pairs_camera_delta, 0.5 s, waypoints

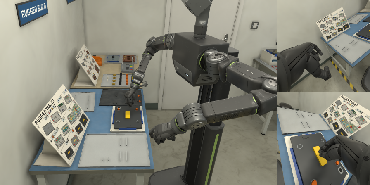R -48 86 1523, 12 95 28, -79 26 -56, 0, tips 13 37 104, 21 43 105, 5 42 105, -8 36 48, -18 35 44. L 91 185 891, 1 71 71, 99 8 -9, 26, tips 13 -13 90, 13 -66 92, 6 -36 62, -8 -34 55, -18 -32 50. Base. Camera 875, 3 -89 -46

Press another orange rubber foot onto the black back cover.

R: position x=+14 y=-11 z=+44 rotation rx=+0.9 ry=+20.0 rz=+12.1 grip=+26 thumb thumb_x=-1 thumb_y=-17 thumb_z=+1 index index_x=-1 index_y=+16 index_z=+1 middle middle_x=+0 middle_y=+16 middle_z=+1 ring ring_x=+0 ring_y=-1 ring_z=+6 little little_x=+1 little_y=-2 little_z=+6 | L: position x=+0 y=+0 z=+0 rotation rx=-0.3 ry=+0.1 rz=+0.1 grip=-1 thumb thumb_x=+0 thumb_y=+0 thumb_z=+1 index index_x=+0 index_y=+1 index_z=+0 middle middle_x=+0 middle_y=+0 middle_z=+0 ring ring_x=+0 ring_y=-1 ring_z=-1 little little_x=+0 little_y=-1 little_z=+0 | base forward=+0 left=+0 turn_left=+0.0
